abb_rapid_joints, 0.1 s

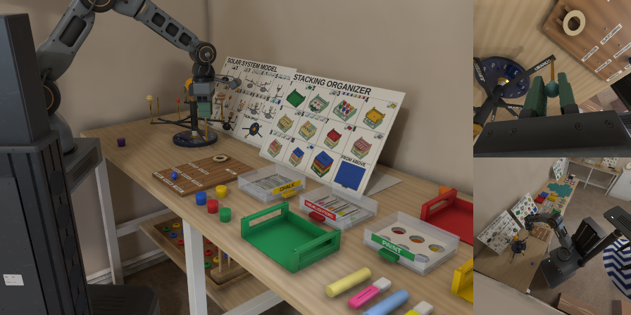R joints 64 30 97 0 52 29, 272 -428 919, 0 0 -100, -100 4 0, 20. Torso joints 469. Base. Camera -1048 -607 1285, 93 6 -37, 5 -100 -2
MoveAbsJ [63.6,30.4,97.5,0.0,52.1,29.0], vmax, fine, tool0;
g_MoveTo 20.1;
Set_torso [469.3];
Set_base [0.0,0.0,0.0];

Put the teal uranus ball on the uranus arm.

MoveAbsJ [63.6,30.8,97.5,0.0,51.8,28.9], vmax, fine, tool0;
g_MoveTo 15.2;
